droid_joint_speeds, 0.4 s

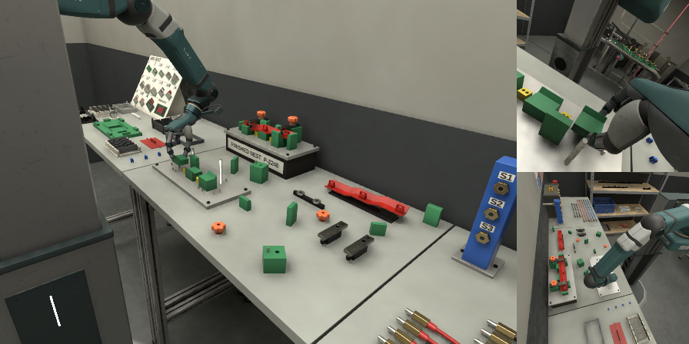R joints 76 82 59 88 -163, 143 -426 48, -22 18 -96, -1 98 19, 18, tips 15 24 124, 16 68 125, 7 45 63. Torso joints 855. Base. Camera -784 -7 445, 71 -57 -42, -62 -78 3

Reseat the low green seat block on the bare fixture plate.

[-0.08, -0.42, 0.50, -0.29, 0.37, 0.97, 0.000, 0.000, 0.000, 0.000, 0.000, 0.000, 0.000, 0.000, 0.000, 0.000, 0.000, 0.000, 0.000]
